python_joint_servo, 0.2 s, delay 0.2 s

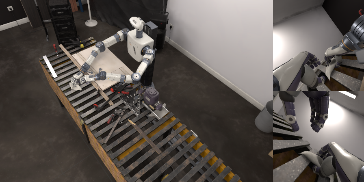R joints 78 8 -83 42 -143 15 -137, 856 -3 863, 54 23 -81, 74 32 59, 25, tips 15 25 124, 21 64 126, 4 66 125, -12 66 122, -28 67 109. L joints 77 29 -69 69 66 -30 9, 789 77 940, 46 -30 -84, -70 45 -55, 40, tips 15 -20 124, 21 -74 125, 4 -75 125, -12 -75 122, -27 -77 109. Torso joints 559. Base. Camera 1240 1449 2492, -40 -49 -77, -80 60 4
right.servo_j([1.363, 0.147, -1.448, 0.737, -2.487, 0.270, -2.399])
right.gripper.move(0.025)
right.move_thumb(0.015, 0.025, 0.124)
right.move_index(0.021, 0.064, 0.126)
right.move_middle(0.004, 0.066, 0.125)
right.move_ring(-0.012, 0.066, 0.122)
right.move_little(-0.028, 0.067, 0.109)
left.servo_j([1.348, 0.501, -1.203, 1.212, 1.147, -0.521, 0.156])
left.gripper.move(0.040)
left.move_thumb(0.015, -0.020, 0.124)
left.move_index(0.021, -0.074, 0.125)
left.move_middle(0.004, -0.075, 0.125)
left.move_ring(-0.012, -0.075, 0.122)
left.move_little(-0.027, -0.077, 0.109)
torso.move(0.559)
base.move(0.000, 0.000, 0.000)

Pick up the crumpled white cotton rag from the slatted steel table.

right.servo_j([1.353, 0.175, -1.428, 0.786, -2.523, 0.291, -2.379])
right.gripper.move(0.010)
right.move_thumb(0.015, 0.032, 0.124)
right.move_index(0.021, 0.054, 0.125)
right.move_middle(0.004, 0.058, 0.125)
right.move_ring(-0.012, 0.057, 0.122)
right.move_little(-0.028, 0.059, 0.109)
left.move_thumb(0.015, -0.019, 0.124)
left.move_index(0.021, -0.075, 0.126)
left.move_ring(-0.012, -0.074, 0.122)
